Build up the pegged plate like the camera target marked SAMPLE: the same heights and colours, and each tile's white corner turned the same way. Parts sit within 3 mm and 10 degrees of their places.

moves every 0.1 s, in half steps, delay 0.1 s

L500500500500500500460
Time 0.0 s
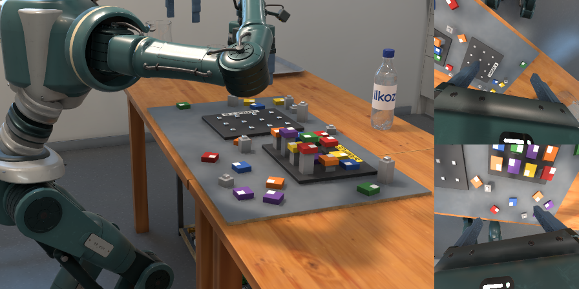C521 R519589591500600500563500422110e513567523 L476566668500600500437500578110e421544707

L500508500500500500460
L500518500500500500460e495502505
L500540500500500500460e487500511
L500564500500500500462e480500516
L500584500e477500517
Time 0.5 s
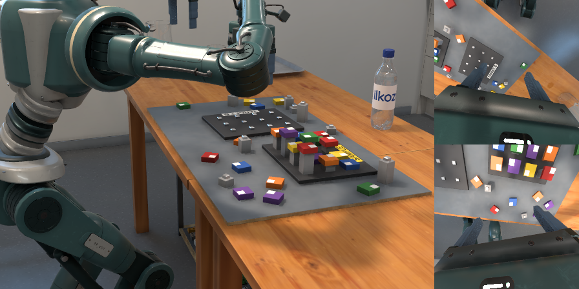C521 R519589591500600500563500422110e513567523 L476572668500600500437500578077e419544709

L501596502e484514517
L500596502e490528516
L500590500
L500568498
L500544498
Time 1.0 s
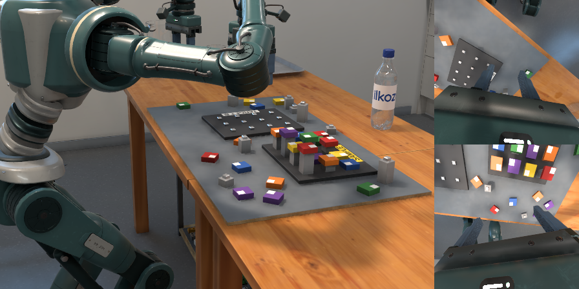C521 R519589591500600500563500422110e513567523 L476597669499600500437500578052e416549713

L500522500
hold
hold
hold
B500500497
B499498490
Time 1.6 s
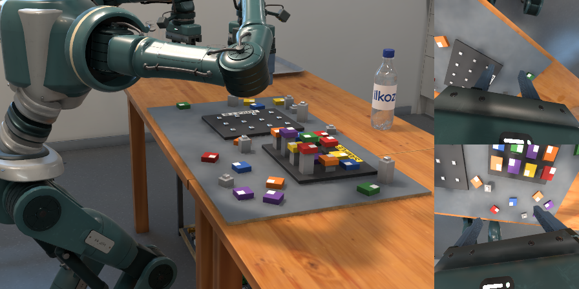C521 R519589591500600500563500422110e513567523 L476601668500600500437500578052e416553713

B498496479
B497494468
B496493459
B495492450
B495491442
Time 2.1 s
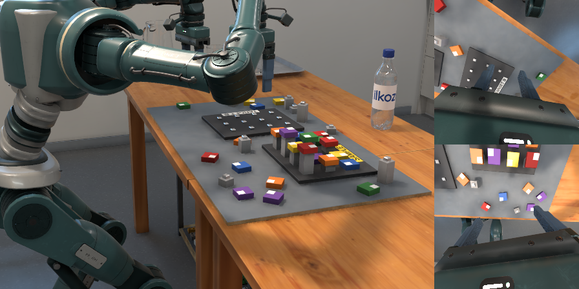C521 R518589574500600500554500416110e506567510 L484601656500600500446500584052e427552709

B494489435
B493488430
B493488426
B492487423
B492487421
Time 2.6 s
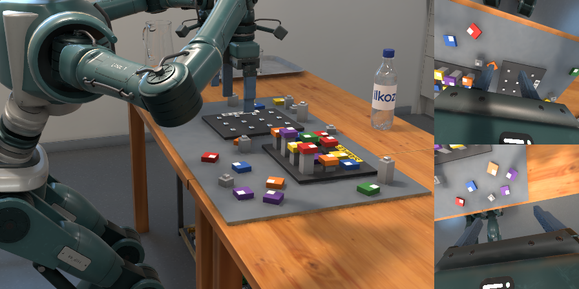C521 R509589537500600500530500405110e482567480 L497601625500600500470500595052e455552692

B492487421
B493487423
B493488426
B493489430
B494489435
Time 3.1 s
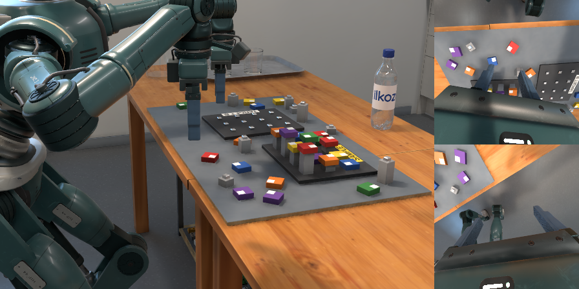C521 R487589500500600500501500400110e444567453 L501601588500600500499500600052e480552663

B495490443
B495492451
B496493459
B497495468
B498496479
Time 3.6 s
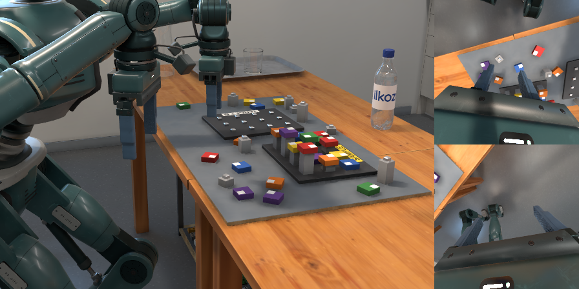C521 R467589480500600500482500402110e414567441 L498601563500600500518500598052e493552639

B499498489
B502501497
B506503500
B507504501
hold
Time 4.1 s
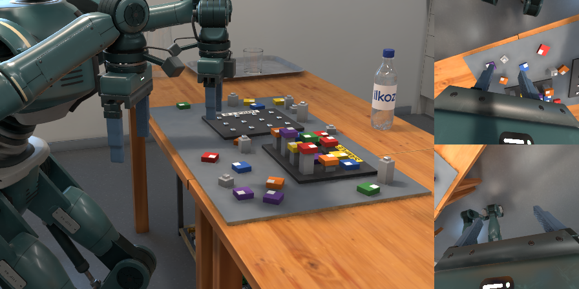C521 R466589477500600500479500402110e409567440 L499601560500600500521500598052e496552635

hold
hold
L500500500
hold
hold
hold
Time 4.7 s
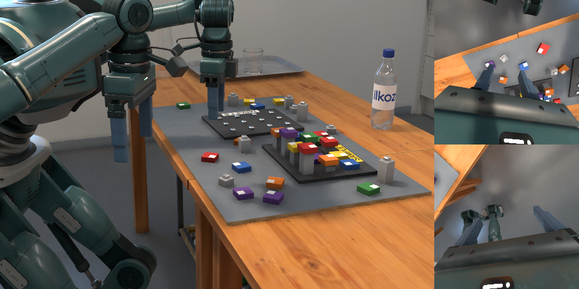C521 R466589478500600500479500402110e410567440 L499601560500600500521500598052e497552635

E511499
E535498
E567496
E600493
E625492
E640491
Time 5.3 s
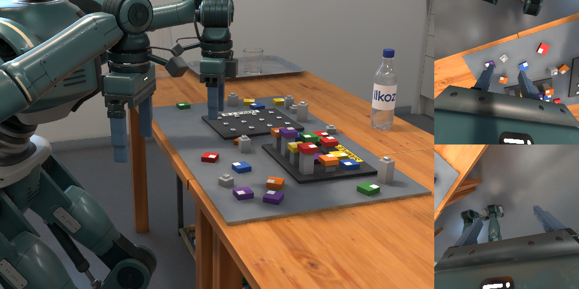C521 R466589478500600500479500402110e410567440 L499601560500600500521500598052e497552635

E640491
E628491
E603493
E568495
hold
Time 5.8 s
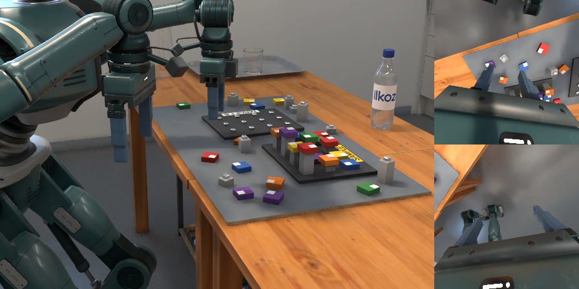C521 R466589478500600500479500402110e410567440 L499601560500600500521500598052e497552635

hold
hold
hold
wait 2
L499498502
L502492510500496500500
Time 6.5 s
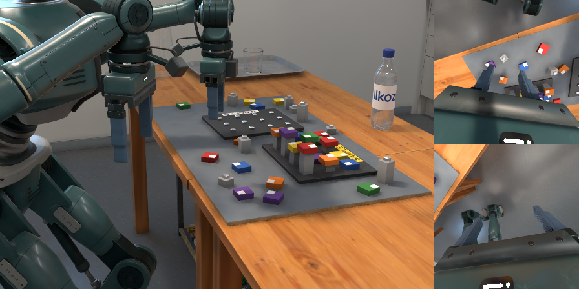C521 R466589478500600500479500402110e410567440 L499601561500600500521500598052e497552635

L505484522500490500500
L511482549500474500500
L517484575500460500500
L522490602500450500500
L526496614500446500500
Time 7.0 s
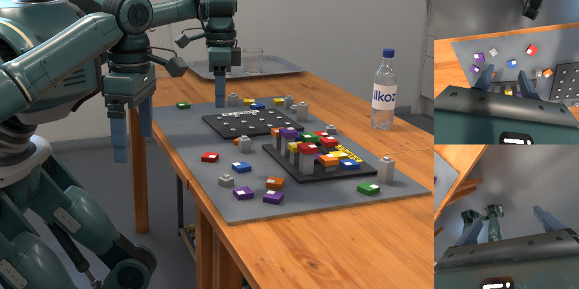C521 R466589478500600500479500402110e410567440 L502597574500600500498500600052e495551645

L528502620500446500500
L528506620502448501500e452506597
L526510619502450501500
L527510617500450500500
L527514617500450500500
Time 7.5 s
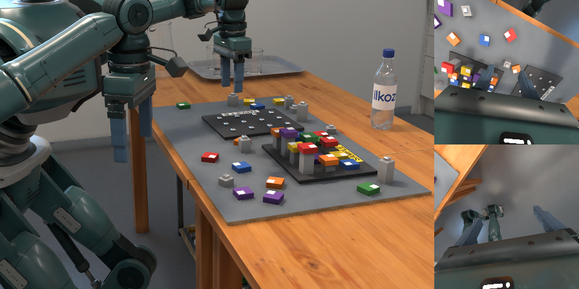C521 R466589478500600500479500402110e410567440 L510598606500600500450500587052e483554673

L527516615502450501500
L527518615502452501500
L527518617500452500500
L528520620500452500500
L527520617502452501500e446508537
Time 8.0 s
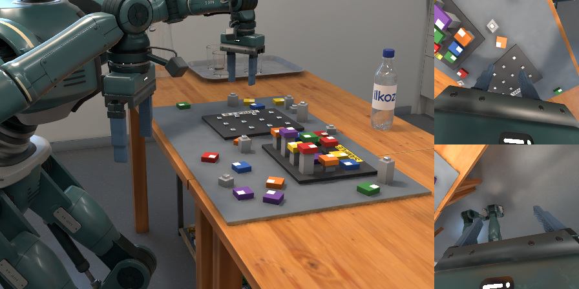C521 R466589478500600500479500402110e410567440 L517603638500600499416500554052e467560691

L527524617502452501500
L526526614501450498500
L525532616501450498500
L526534614500450500500
L526538613502450501500
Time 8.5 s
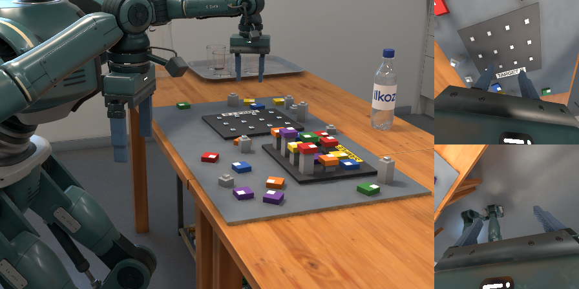C521 R466589478500600500479500402110e410567440 L524610670500600499401500511052e455563698

L525544610503450499500
L524552607501448498500
L523560600501448498500
L520566579503454499500
L514566557503462499500
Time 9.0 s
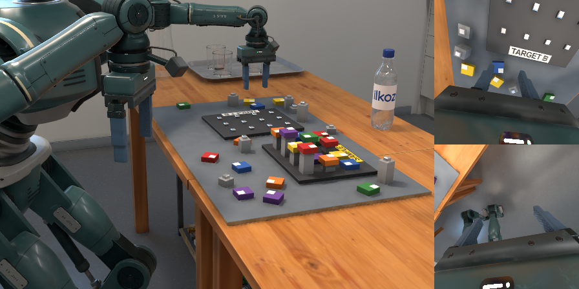C521 R466589478500600500479500402110e410567440 L530624699500600499407500463052e455565698

L510552531500476500500
L506536511
L504518502
L502506501501500498500
hold
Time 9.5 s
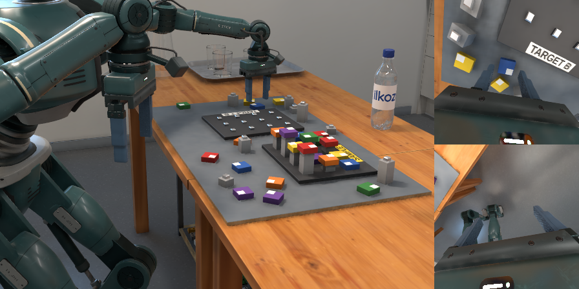C521 R466589478500600500479500402110e410567440 L532635705500600500414500450052e458568696

hold
L499512497
L499524497500502500500e507500499
L502526496e508498497
L503522499
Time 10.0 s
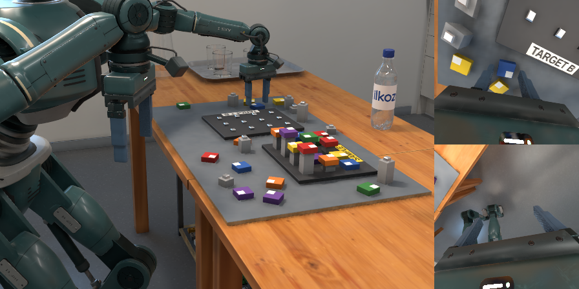C521 R466589478500600500479500402110e410567440 L532638705500600500413500450052e458568696

L501516498
L500512500500500500475
hold
hold
hold
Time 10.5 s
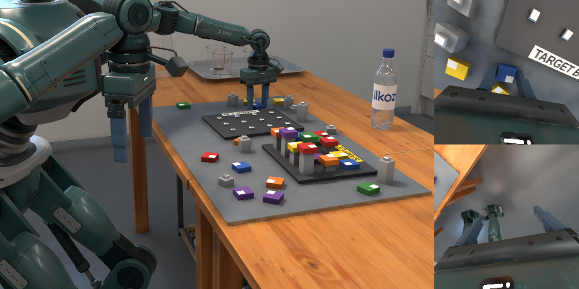C521 R466589478500600500479500402110e410567440 L532641705500600500413500450037e459569696

hold
hold
L500498500500500500492
L500488500
L500476500500496500500
L502470495500478500500
